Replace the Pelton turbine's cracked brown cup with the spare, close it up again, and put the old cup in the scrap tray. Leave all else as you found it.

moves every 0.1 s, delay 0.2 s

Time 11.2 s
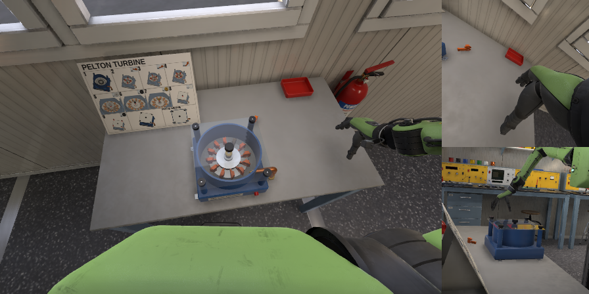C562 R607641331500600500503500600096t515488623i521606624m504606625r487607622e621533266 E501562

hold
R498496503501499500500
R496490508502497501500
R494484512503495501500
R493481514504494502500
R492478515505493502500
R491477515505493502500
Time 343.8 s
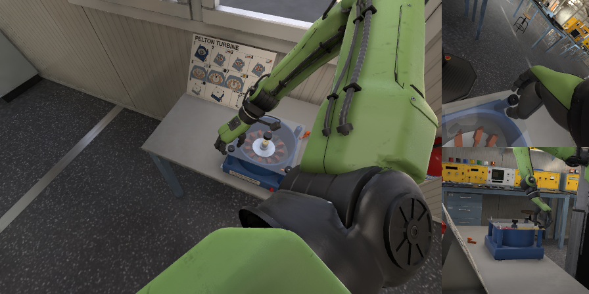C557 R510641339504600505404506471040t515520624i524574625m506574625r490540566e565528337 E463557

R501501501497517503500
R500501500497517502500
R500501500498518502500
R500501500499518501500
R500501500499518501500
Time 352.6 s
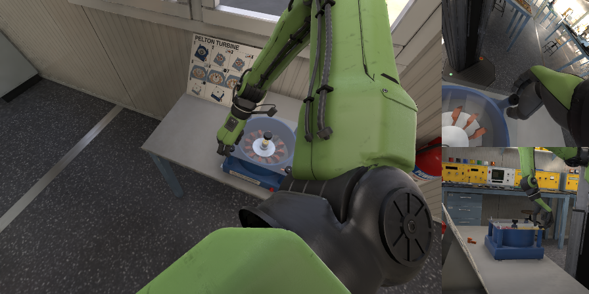C557 R510641339506599510428511431039t515520624i524573625m506574625r490540565e549524341 E463557

R500500500500515502500
R499500500500515502500
R500500500499515502500
R500500500499515502500
R500499500499516503500
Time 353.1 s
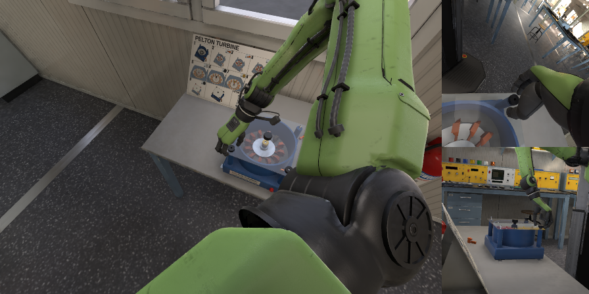C557 R510641339506599508413509452039t515520624i524573625m506574625r490540566e559526339 E463557

R500499501498517503500
R500500500498517502500
R500501501498517502500
R500501501497517502500
R500501501497517503500
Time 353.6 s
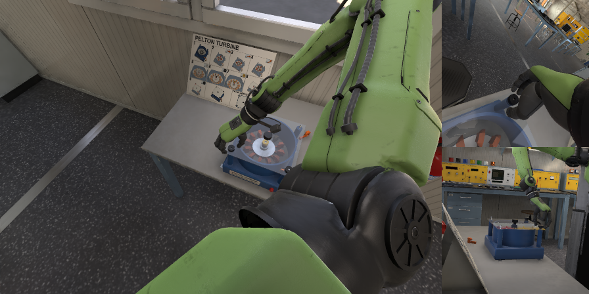C557 R510641339503600504402504480039t515520624i524573625m506574625r490540566e569530335 E463557

R500501501498517502500
R500501500498518501500
R499501499499518501500
R499501500501518500500
R500501499502517499500
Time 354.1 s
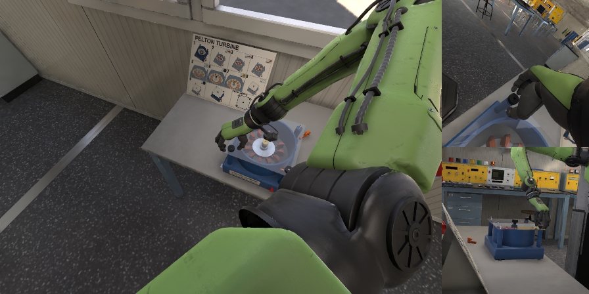C557 R509642340500600499400501509039t515520624i524573625m506574625r490540566e576534332 E463557

R500500499501517500500
R499498500499517500500
R500498500498518500500
R500498500497517500500
R500498500496517500500
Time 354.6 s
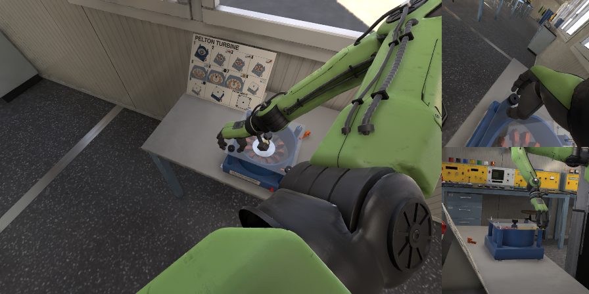C557 R509641340500600499410501543039t515520624i524573625m506574625r490540566e580537330 E463557

R500499501496516498500
R499500500496516496500
R499501500497516495500
R499501500499516495500
R499501500501515496500
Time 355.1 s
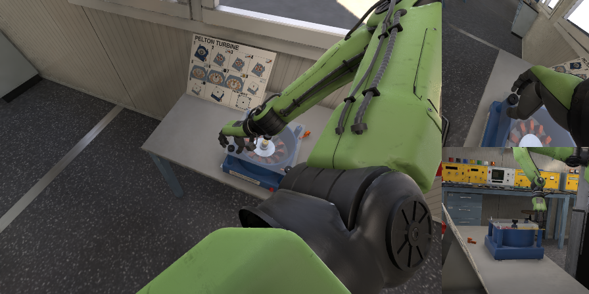C557 R509641340502600492428507569039t515520624i524573625m506574625r490540566e570532335 E463557

R499500500502514497500
R499501499503514498500
R499501499504513499500
R500501499504513500500
R500500500503510501500
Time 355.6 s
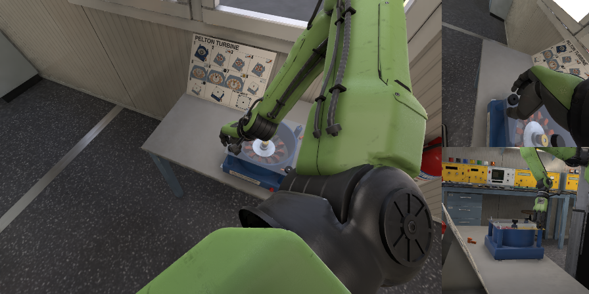C557 R509642340506600494449508586039t515520624i524573625m506574625r490540566e551528341 E463557

hold
hold
hold
Rt500504500i499495500m500495500
hold
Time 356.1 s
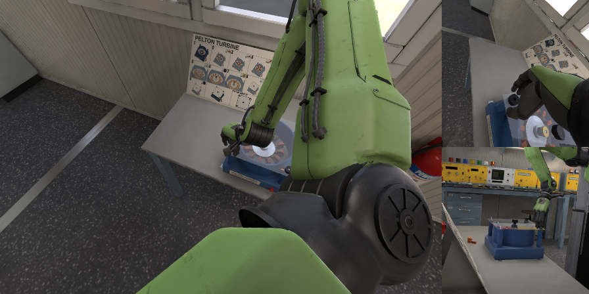C557 R509642340504600497459505591039t515520624i524573625m506574625r490540566e546528343 E463557

Ri500495500m500495500
Rt500503500i500495500m500495500
Rt500503500i500496500m500495500
Ri500495500m500495500
Rt500503500i500495500m500495500
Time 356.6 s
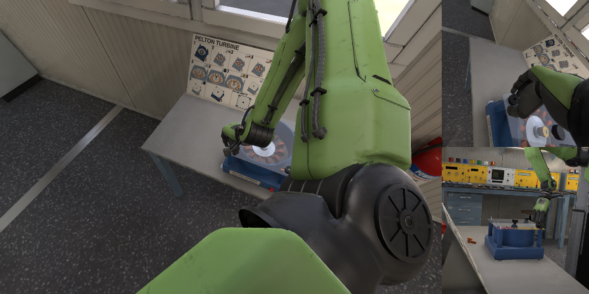C557 R509642340504600497459505591028t515524624i524566625m506567625r490540566e546528343 E463557

Rt500503500i500495500m500495500
Rt500503501i500501500m500498500
R500500499t500503499i499497499m500498499
Rt501511497i499493498m500495497r500500498
Rt501514496i499491498m499493497r500500497
R500500500499498499500t501514496i499491497m499492497
R500499500498493499500t501512497m499493498r500500497
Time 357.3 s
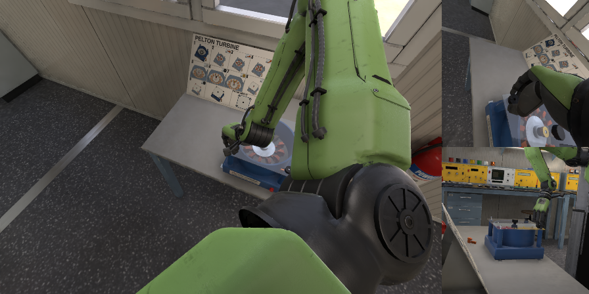C557 R509642340504600497459505591019t515528624i524563626m507562625r490540565e546528343 E463557

R500499500497489499500r500500497
R500499500496487500500t501514496m500494497
R500498500496486501500t501516495i498491497m500493497r500500497
R501498499497485502500t500518495i498490497
R501498499499485503500t500519494i498489496m500492496r500501497
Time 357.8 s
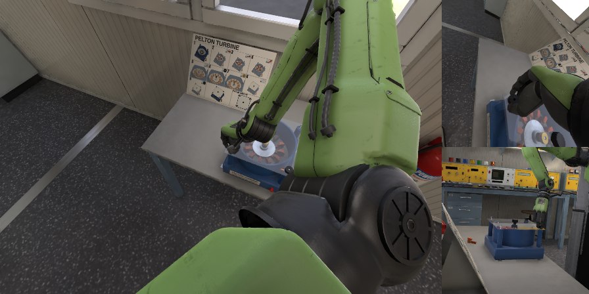C557 R509642340506600493447509584019t516528624i524562625m506561625r490540560e554528340 E463557

R500497499500485505500i498488496
R500498499501484505500t499517494
R500498499503483505500r500501499
R500499499505483503500
R500499498505483502500
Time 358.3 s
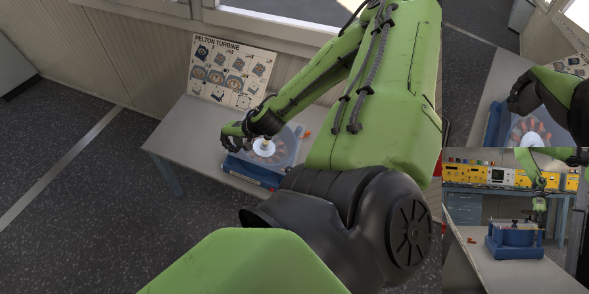C557 R509641340501600493423506564018t517530624i524563626m506562625r490541557e577535331 E463557

R499500498504483500500t498516495r499501499
R499501499503483499500
R499501500502482500500
R499501500500482500500
R500500500499482501500
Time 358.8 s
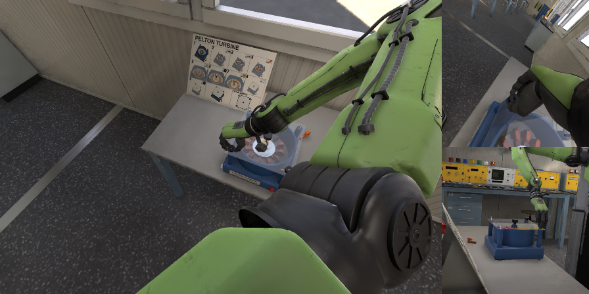C557 R509642340501600500407501537017t516530624i524563626m506562625r489543555e580537329 E463557

R500500500499482501500
R501499500500482500500
R500498500501483498500
R500498500502483498500
R500498499503482498500
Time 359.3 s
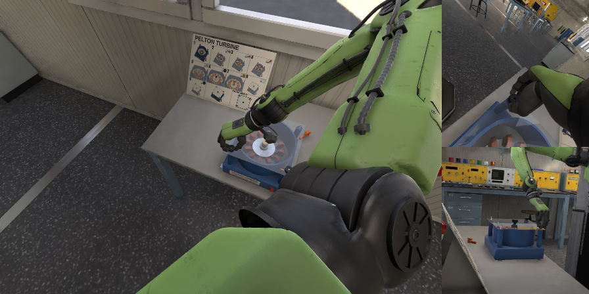C557 R510642339500600500400500505017t515530624i524563625m506562625r489543555e575533332 E463557

R500498499503482498500
R500498499503483497500
R499498499503483497500
R500498499502483497500
R500499499502484498500
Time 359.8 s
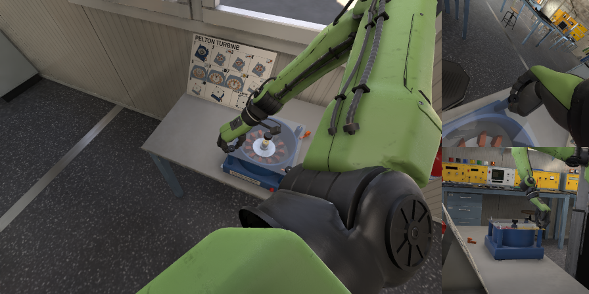C557 R510641339504600505404505473018t515530624i524563626m506562625r489543555e566529336 E463557

R500499499502484498500
R500499500501484498500
R500499500500485498500
R500499500500486498500
R500500500500486498500
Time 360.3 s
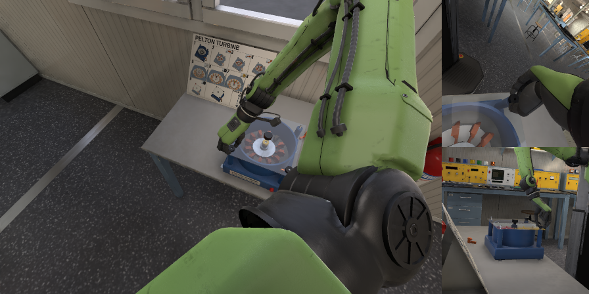C557 R511641339505599509416509446018t514530624i524563626m506563625r489543555e556526339 E463557

R500500500500486498500
R500499500500487499500
R500499500500491499500
R500499500500496499500
hold
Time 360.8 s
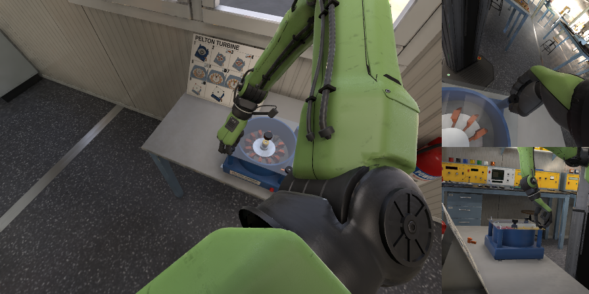C557 R511641339505599509432510427018t514530624i524563625m506563625r489543555e547524341 E463557

hold
Rt501508498i499494498m500494498
Rt501500500i500500501m500499500
Rt500499500i500502500m500501500
Rt500498500i500503500m500503500
R500500500t500497499i500503499m500504499
Rt500492500i500508500m500508500r500499503
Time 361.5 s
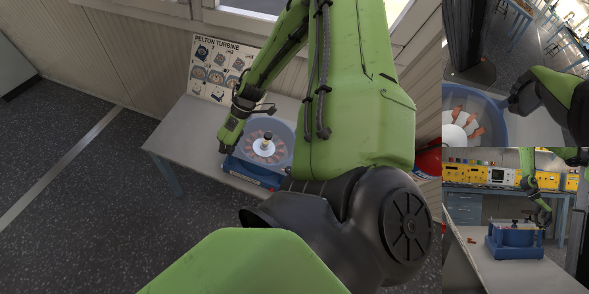C557 R511641339505599509434510426022t514528624i524565626m506564626r489543555e546524342 E463557

R500500500500500500500i500508500m500509500r501498506
Rt501495501m501506500r501497507
Rr500499506
Rt501499500r500500504
R500500500501503500500r500500503
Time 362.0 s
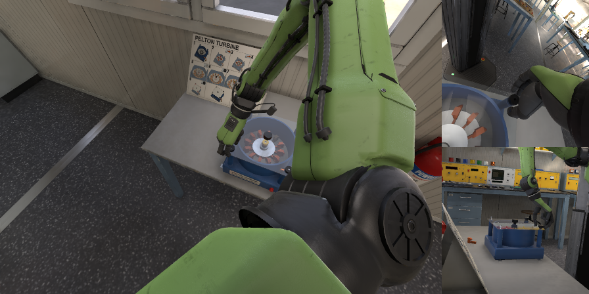C557 R510641339505599509434510426039t514520624i524574626m506574625r490540562e546524342 E463557

R499500500501508500500
R500499499501511501500
R500499500501513501500
R500500500500514501500
R500499500500515501500
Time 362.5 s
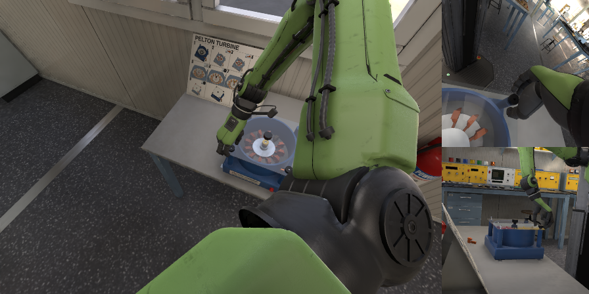C557 R510641339506599510425511434040t515520624i524574626m507574625r490540566e551525341 E463557

R500499500500515502500
R500500500500515502500
R500500500499515502500
R500499500498516503500
R500500500498517503500
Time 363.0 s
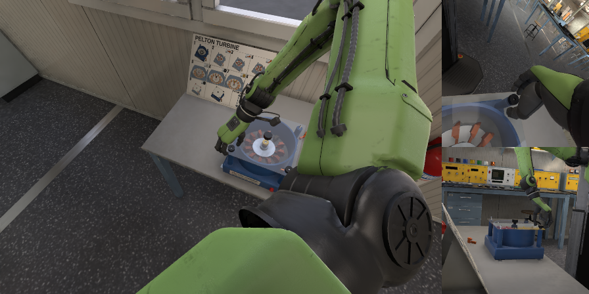C557 R510641339505600508410508457040t515520624i524574626m507574625r490540566e561527338 E463557

R500501500498517502500
R500501500498517502500
R500501500497517503500
R500501500497517503500
R500501501498517502500
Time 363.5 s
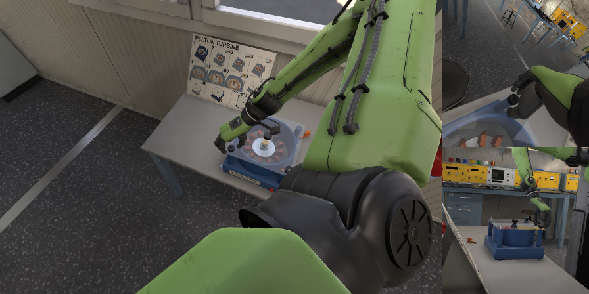C557 R510641339503600503401503487040t515520624i524574626m507574625r490540566e572532334 E463557

R499501501499518501500
R499501500499518500500
R499501500500518500500
R500500500502517500500
R500499499501517500500
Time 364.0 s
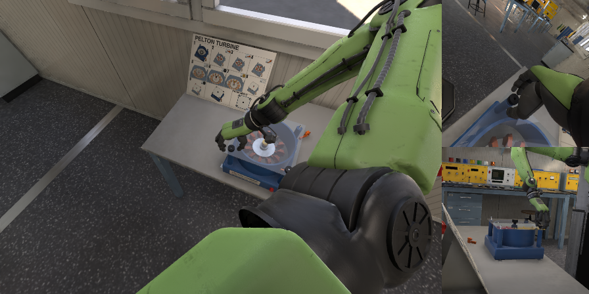C557 R509642340500600499402501519040t515520624i524574626m507574625r490540566e578536331 E463557

R500498499499518500500
R500498500498518500500
R500498501497517500500
R500499501496516499500
R499499501495516498500
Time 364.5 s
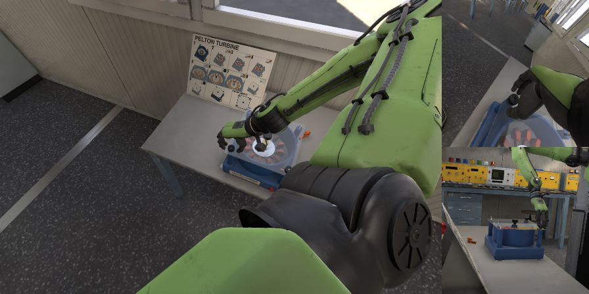C557 R509641340500600498413501550040t515520624i524574626m507574625r490540566e580537330 E463557

R499500500496516496500
R499500500498516495500
R499500500500516495500
R499501500501515496500
R499501499502514497500
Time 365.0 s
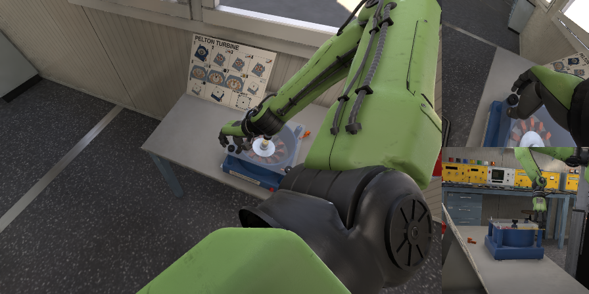C557 R509641340504600492432509573040t515520624i524574626m507574625r490540566e566530337 E463557

R499501499503514498500
R500500500504513500500
R500500499504513501500
R501500499503510501500
hold
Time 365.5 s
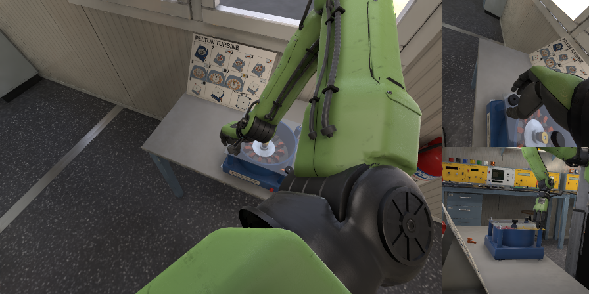C557 R509641341505600495453507588040t515520624i524574626m507574625r490540566e550528342 E463557

hold
R500500500500500500500
Rt500505500i500494500m500495500
hold
Ri500494500m500495500
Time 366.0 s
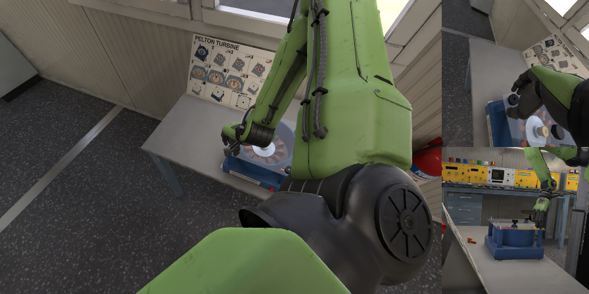C557 R509642340504600497459504591039t515520624i524574626m507574625r490540566e547528342 E463557

Rt500504500i500494500m500495500
Ri500494500m500495500
Rt500504500i500494500m500495500
Rt500504500m500495500
Rt500504500i499499499m500495500
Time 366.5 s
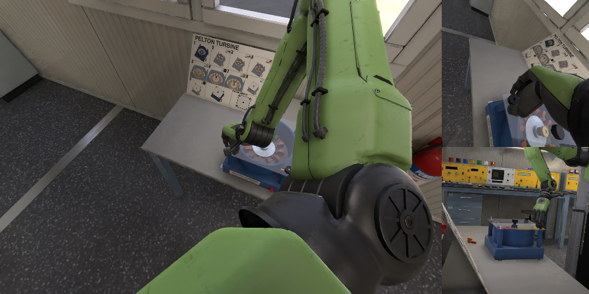C557 R509642340504600497459504591024t515526624i524564626m506565625r490540566e547528342 E463557

R500500500499497499500t500501500i499497499m500499500
R500500500498492499500t501508498i499493498m500497498
R500500500497489499500t501516495i499489497m499494496r500500497
R500500500496487500500m499494497
R500499500496486501500i498489497m500494498r500500497
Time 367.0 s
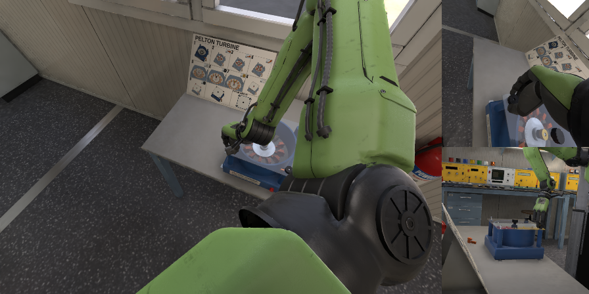C557 R509642340506600495451507587019t515529624i524563626m506562625r490540565e552528341 E463557

R500499500497486502500t501516495i498488497m500494498r500500497
R501499500498485503500t501517495m500493498
R501498499500484505500t501519494i497487496m500492497r500500497
R501498499501484505500t501521493i497486495r500501497
R501499499503484504500m500491496
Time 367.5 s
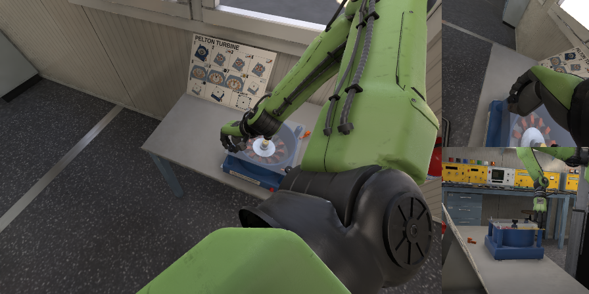C557 R509641340503600492429508570018t516529624i525562626m506562625r490540560e571532334 E463557

R500500498504484503500t500519493r500501498
R499500498505483502500t500519494r500501498
R499501498504483500500
R499501499503483499500
R499502499502482499500r500501499
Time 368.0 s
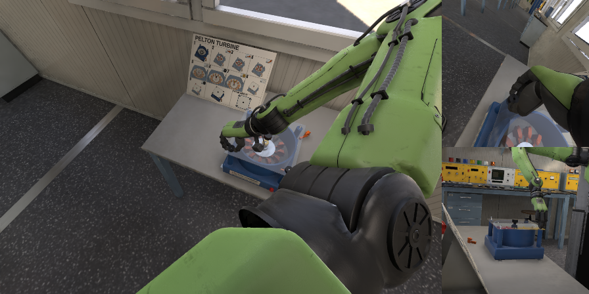C557 R509641340500600499411501546017t516530624i525563626m507562625r490542556e581537329 E463557

R500502499500482500500
R501501500499482501500
R501500500498482501500
R501500500499482500500
R501500500501483499500
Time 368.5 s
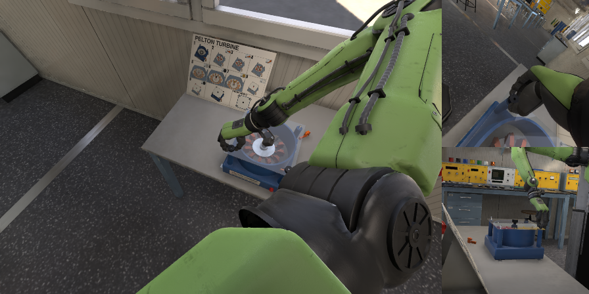C557 R509642340500600499401500514017t515530624i525562626m507562625r490543556e577535331 E463557

R501499499503483498500
R501499499503482497500
R500499499503482497500
R500499499503483497500
R500499499502483498500
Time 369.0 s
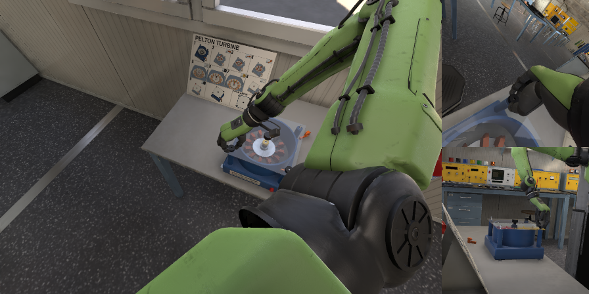C557 R510641339503600504402503482017t515530624i525562626m507562625r490543556e570530335 E463557

R500499499502483497500
R500499499502484497500
R500499499501484497500
R500500499501485498500
R500500499501485498500
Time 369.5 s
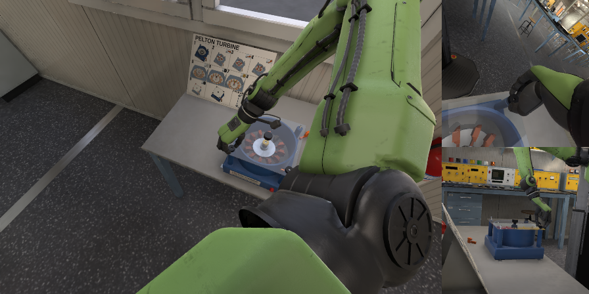C557 R510641339505600508412508454017t514530624i525562626m507563625r490543556e559526338 E463557

R501500499500485498500
R500500500500486498500
R500500500500487498500
R501500500499487499500t504519493
R500500499499490499500
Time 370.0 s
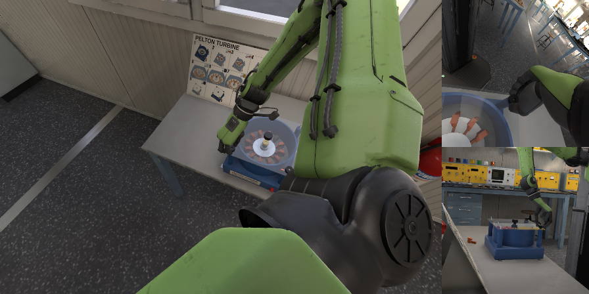C557 R511641339505599510427510432017t514530624i525562626m507563625r490543556e550524341 E463557

R500500499500495499500
hold
hold
Rt502510497i498493498m500495498
Rt501500500i500500501m500499500
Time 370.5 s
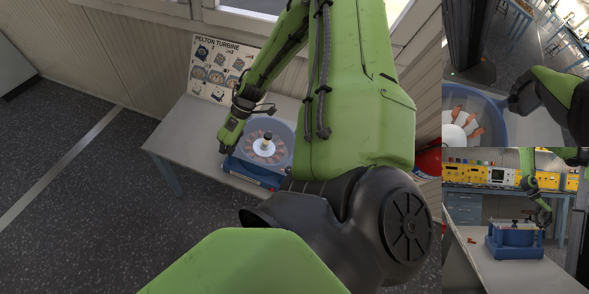C557 R511641339505599509434510426017t515530624i525562626m507562625r490543556e546524341 E463557

Rt500499500i500502500m500501500
Rt500498500i500502500m500503500
Rt500497500i500503499m500504500
Rt500492500i500510499m500508500r500499503
Rt501492500i499510499m500510500r500499505
Rt501495500m500506500r500499505
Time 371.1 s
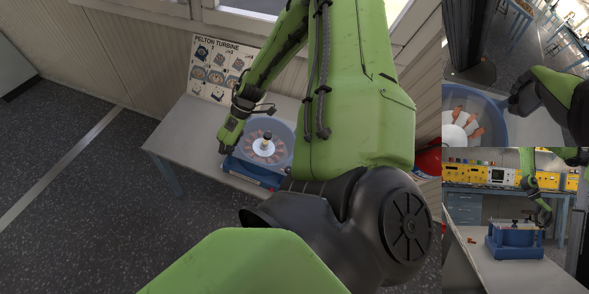C557 R510641339505599509434510426028t514525624i525567626m507568625r490542556e546524342 E463557

R500500500r500499506
Rr500499505
R500500500500503500500r500499504
R500500500501508500500
R500499500501512501500r500500501
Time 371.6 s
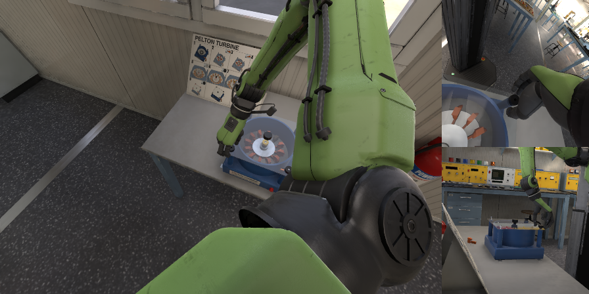C557 R510641339506599509433511427040t515520624i524574625m507574625r490540565e546524342 E463557

R500499500501513501500
R500500500500514501500
R500500500500514502500
R500500500500515502500
R501499500500515502500
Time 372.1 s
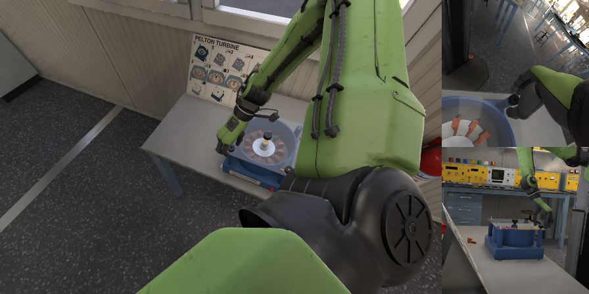C557 R510641339506599509419510443040t515520624i524574625m507574625r490540566e553525340 E463557

R500499501499516502500
R500499501499516502500
R500500501498516502500
R500500500498517503500
R500501500497517503500
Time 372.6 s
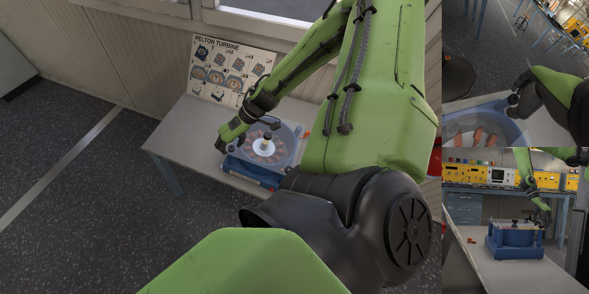C557 R510641340504600506404506471040t515520624i524574625m507574625r490540566e565529337 E463557

R500501500497517503500
R500501500497517502500
R500501501498518502500
R499501501499518501500
R499501499500518501500
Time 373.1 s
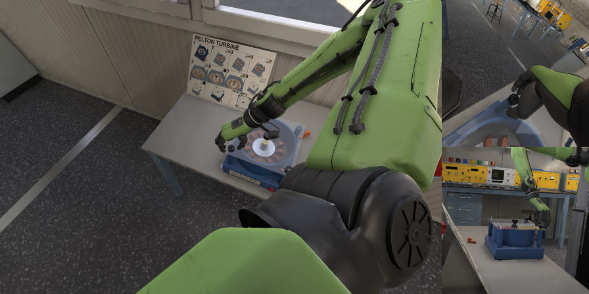C557 R510642340501600500400501499040t515520624i524574625m507574625r490540566e573532333 E463557

R500501499501517500500
R500500499501517499500
R500499500501517499500
R500498500499518500500
R500498500497518501500
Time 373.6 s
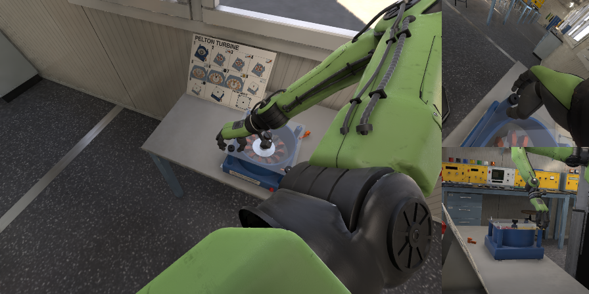C557 R509642340501600500406501534040t515520624i524574625m507574625r490540566e580537330 E463557

R500498500496517501500
R500498500496516499500
R500499501496516497500
R499500501497516496500
R499501501498516495500
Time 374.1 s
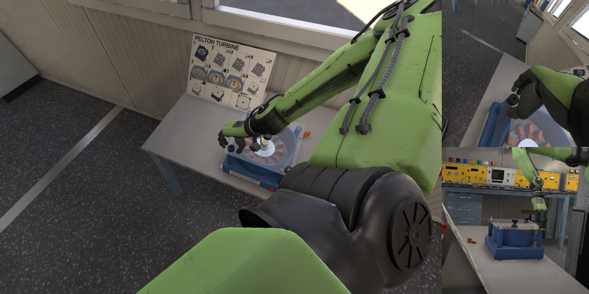C557 R509641340501600494422505562040t515520624i524574625m507574625r490540566e577535332 E463557

R499501500499516495500
R499500499501515496500
R499500499502514497500
R499501499503514498500
R499501500504514499500
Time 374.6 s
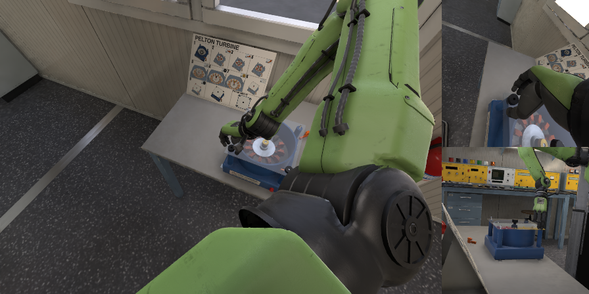C557 R509641340506600492443509581040t515520624i524574625m507574625r490540566e559528339 E463557

R500500500504513501500
R500500499503509501500
R501500499501504501500
hold
hold
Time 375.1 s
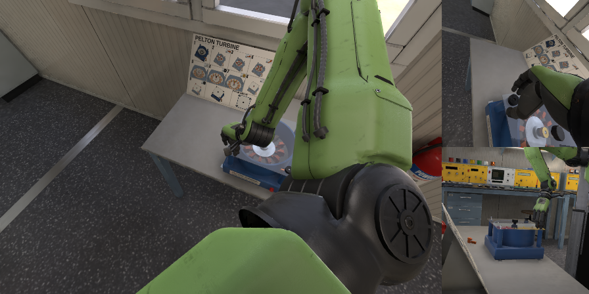C557 R509642340504600497459505591040t515520624i524574625m507574625r490540566e547528343 E463557

Rt500505500i500496500m500495500
R499500500
Ri500496500m500495500
Rt500504500i500496500m500495500
Ri500496500m500495500
